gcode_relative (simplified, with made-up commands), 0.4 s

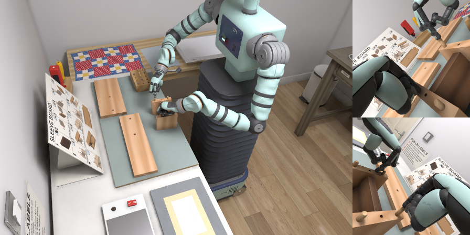R 433 0 995, 20 28 -94, 74 59 34, 0, tips 18 37 68, 15 40 104, 5 36 63. L 435 115 971, 24 -24 -94, -83 45 -33, 0, tips 17 -37 68, 16 -33 101, 5 -37 63. Base. Camera 746 980 1867, -29 -65 -70, -93 36 5

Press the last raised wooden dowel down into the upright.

T1 G91 G1 X0.7 Y0.5 Z-7.6
T2 G91 G1 X-0.7 Y0.1 Z0.4
